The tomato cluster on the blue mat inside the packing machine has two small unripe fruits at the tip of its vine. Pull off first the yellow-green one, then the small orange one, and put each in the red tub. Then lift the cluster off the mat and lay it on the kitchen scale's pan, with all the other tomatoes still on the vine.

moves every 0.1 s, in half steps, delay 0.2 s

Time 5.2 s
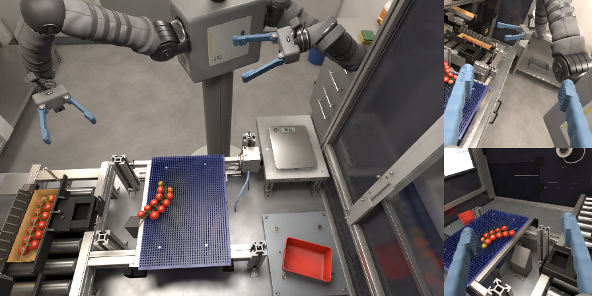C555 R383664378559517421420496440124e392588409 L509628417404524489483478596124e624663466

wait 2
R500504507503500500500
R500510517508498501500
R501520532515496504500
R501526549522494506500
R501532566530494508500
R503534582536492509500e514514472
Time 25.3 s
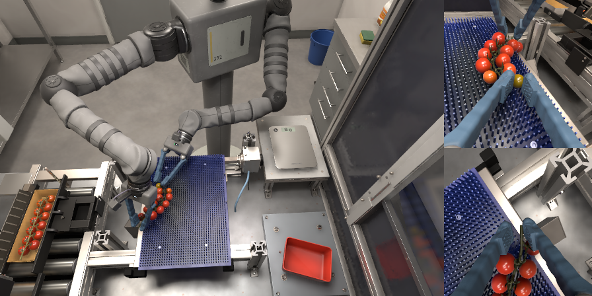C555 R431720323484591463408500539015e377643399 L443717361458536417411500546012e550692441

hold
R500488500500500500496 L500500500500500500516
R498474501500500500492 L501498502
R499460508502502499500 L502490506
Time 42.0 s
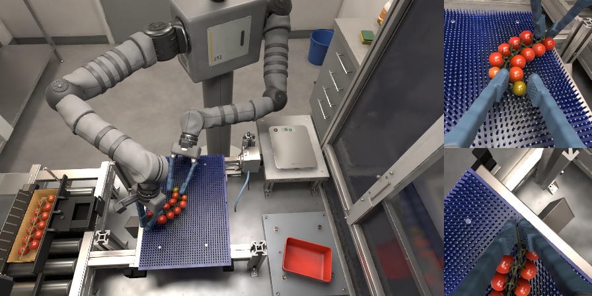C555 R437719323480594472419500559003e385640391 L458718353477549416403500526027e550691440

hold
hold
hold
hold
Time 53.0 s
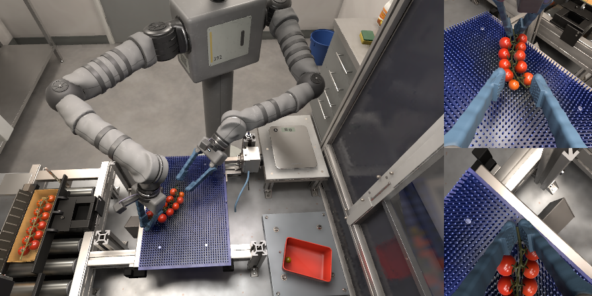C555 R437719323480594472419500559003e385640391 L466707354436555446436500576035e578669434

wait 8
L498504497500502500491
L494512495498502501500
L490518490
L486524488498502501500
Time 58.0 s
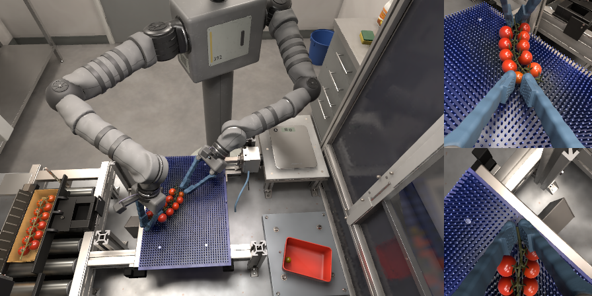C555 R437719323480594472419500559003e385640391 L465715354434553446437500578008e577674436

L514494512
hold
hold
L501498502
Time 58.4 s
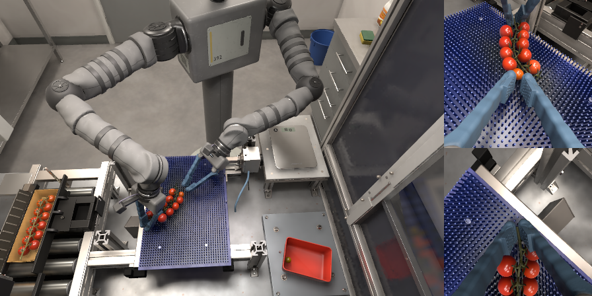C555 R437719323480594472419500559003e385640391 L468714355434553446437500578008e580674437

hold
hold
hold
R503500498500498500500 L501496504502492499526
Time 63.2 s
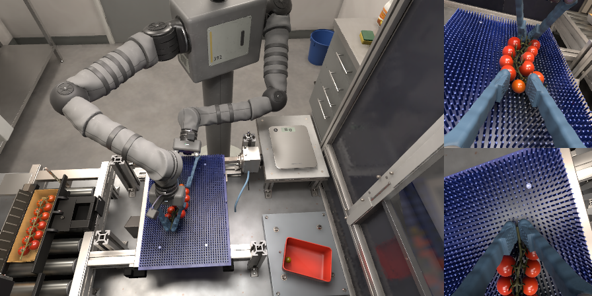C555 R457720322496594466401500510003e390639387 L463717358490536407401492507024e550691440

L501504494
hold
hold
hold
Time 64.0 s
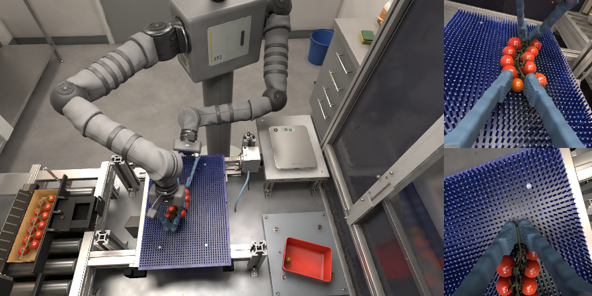C555 R457720322496594466401500510003e390639387 L463717357491536407401492507017e550691440

L498504501
L498504504
L500504507
L500502510
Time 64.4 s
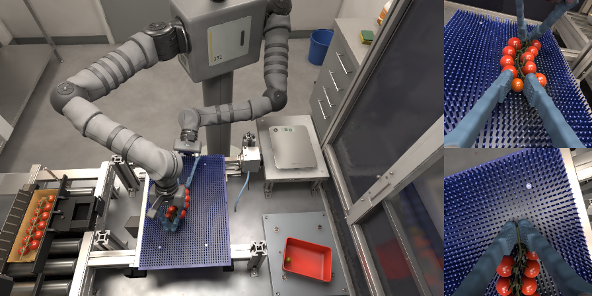C555 R457720322496594466401500510003e390639387 L463717357490536407401492507017e550691440

L501502512503502500500
L501502512
L501502512500502500500
L502502513500502500500
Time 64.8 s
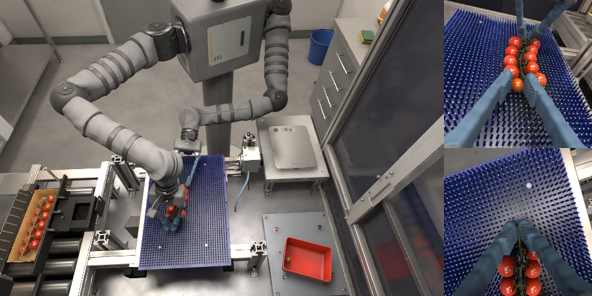C555 R457720322496594466401500510003e390639387 L463717359489536407401492508017e551691440

L501500514
L502500513500502500500
L501500512500502500500
L501500512
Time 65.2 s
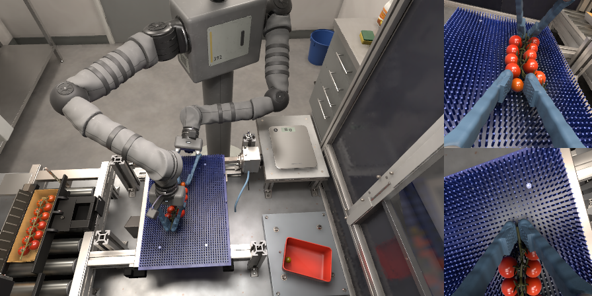C555 R457720322496594466401500510003e390639387 L463717361488536408401492509017e552692441

L501500512500502500500
L503500510500502500500
L503498510
L503498510500502500500
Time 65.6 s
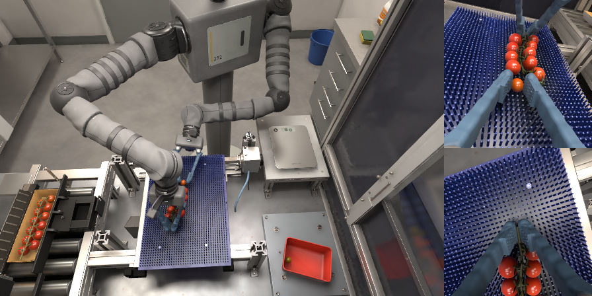C555 R457720322496594466401500510003e390639387 L464717362487536408401492510017e553692441

L501498512500502500500
L501498512
L501498512500502500500
hold
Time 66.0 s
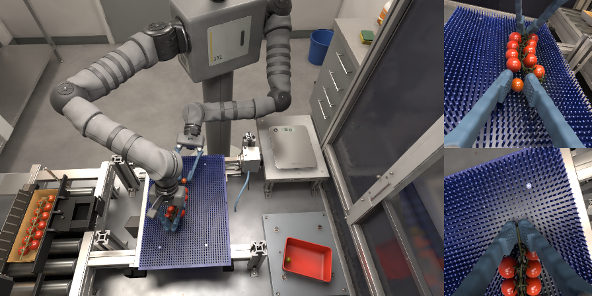C555 R457720322496594466401500510003e390639387 L464717364486536408401492512017e555693442

hold
hold
L505488496
L514472492
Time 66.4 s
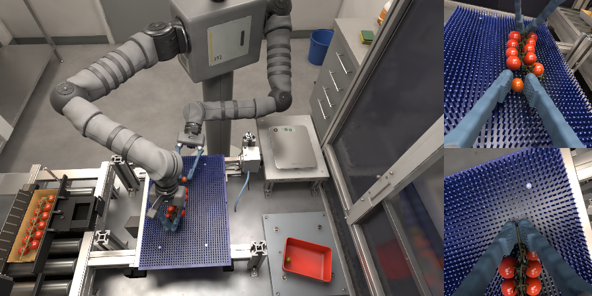C555 R457720322496594466401500510003e390639387 L464717365486536408401492512017e555693442

L526454488
L537444483503498500500
L556446474506494498500
L573458467513488498500
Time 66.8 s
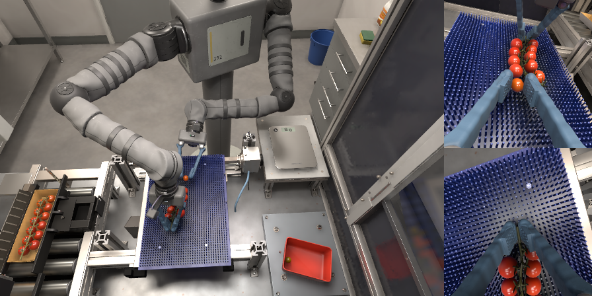C555 R457720322496594466401500510003e390639387 L468711364486536408401492512017e559691440

L597474457521482495500
L615486451528476494500
L628494444530474493500e536474491
L629496443530474493500
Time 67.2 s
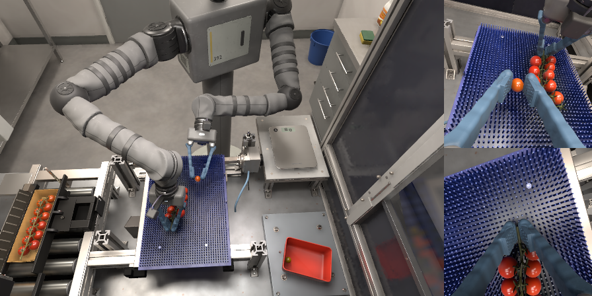C555 R457720322496594466401500510003e390639387 L482705357495546411400493502017e565688439

L629502443528476494500
L626508443524480495500
L624516442519486496500
L621522439515490497500
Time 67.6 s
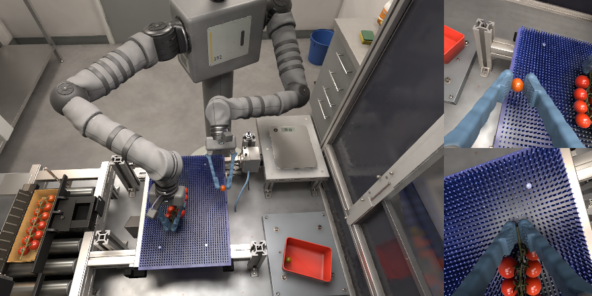C555 R457720322496594466401500510003e390639387 L504705348508560421401497488017e571683438

L619530439510496497500
L617536437
L616542435502504499500
L613548435500508500500
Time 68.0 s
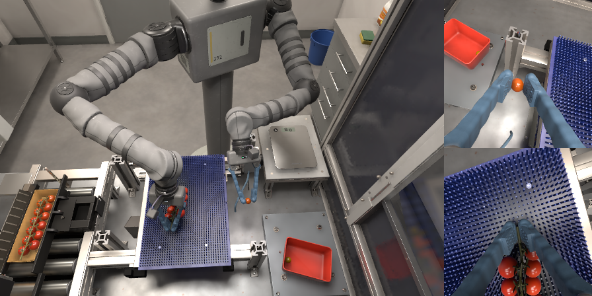C555 R457720322496594466401500510003e390639387 L525710337512566426401500483017e580679439

L612550436497510500500
L612552436497510500500
L612552436496510501500
L609552436496510501500
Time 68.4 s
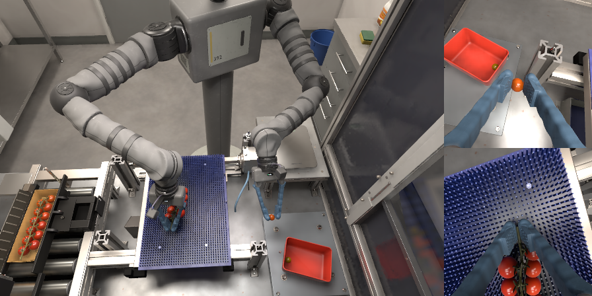C555 R457720322496594466401500510003e390639387 L544718326509566425401500488017e588677442

L594554442496508501500
L574556449497506500500
L551560458497504500500
L531562465
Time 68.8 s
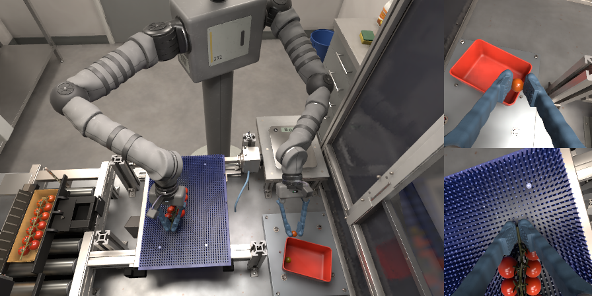C555 R457720322496594466401500510003e390639387 L561728316506565424400500492017e590676442

L516566471
L504566475
L500568476500502500500
L498566477
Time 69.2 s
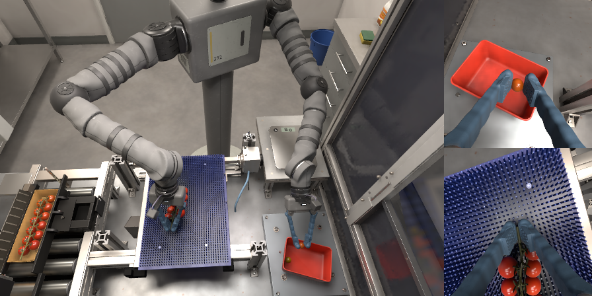C555 R457720322496594466401500510003e390639387 L566738310505564424400500493017e582678439

L499556481
L498544487
hold
L498512497
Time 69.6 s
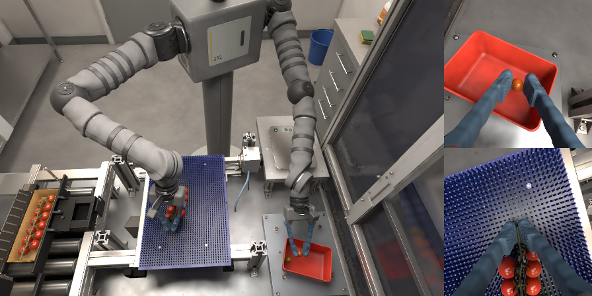C555 R457720322496594466401500510003e390639387 L566748307504564424400499494017e569679436

hold
hold
hold
L500500500
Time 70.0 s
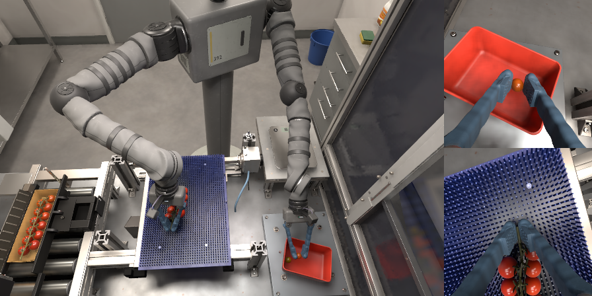C555 R457720322496594466401500510003e390639387 L566749306504564424400500494017e565679435

hold
L500500500500500500514
hold
hold
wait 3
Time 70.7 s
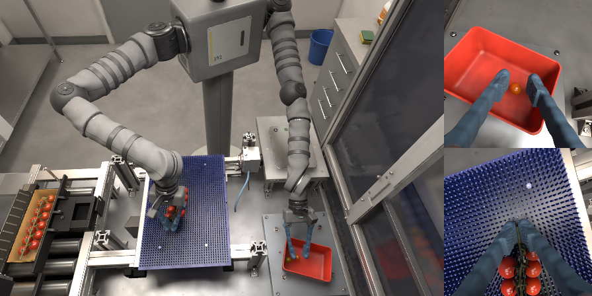C555 R457720322496594466401500510003e390639387 L566749306504564424400500494031e565679435

hold
hold
hold
R500494500497500500500 L500480503
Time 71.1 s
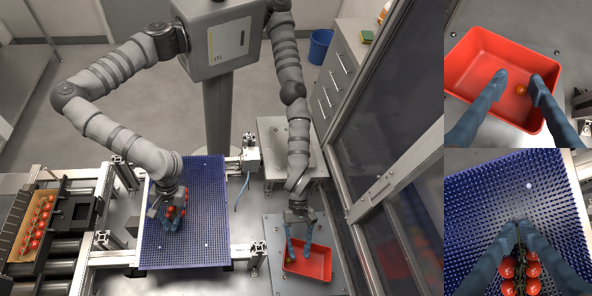C555 R457720322496594466401500510003e390639387 L566749306504564424400500494031e565679435

R500486503494500502500 L499458506
R501474504491500501500 L500428510
R501468504488500501500 L497406512500498500500
R501464504486500501500 L491388511500496500500
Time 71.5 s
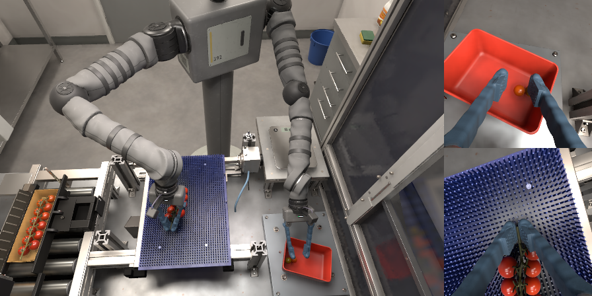C555 R457718322496593464401500510003e390639388 L565745307504564424400500494031e573678436

R500462507486500501500 L481378509502494499500
R501462509485500503500 L467370502503490500500
R501460512485500503500 L455362496504486502500
R502462513485500503500 L448358493504484502500
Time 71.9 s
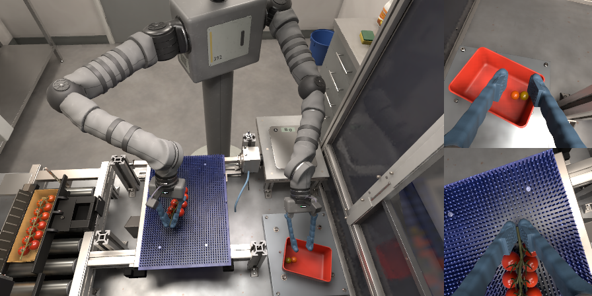C555 R457712323496590457401500510003e387638390 L563727309507564424400500491031e583672437

R502460516486500501500 L446356494506484501500
R502460516486500501500 L453354500504486499500
R501458519486498501500 L462354505504488499500
R502458520487498502500 L474352512503490500500e485418483
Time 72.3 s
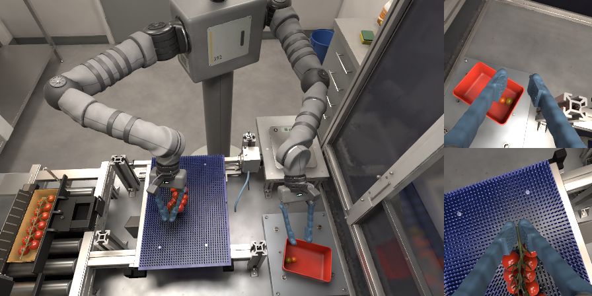C555 R457705325495586449401500510003e385637392 L555703308513566426401500483031e579660432

R505456524488496501500 L483352517
R503454525491496501500 L492350523502496499500
R503454528493496500500 L501350529
R504452526493494500500 L505348531503500500500
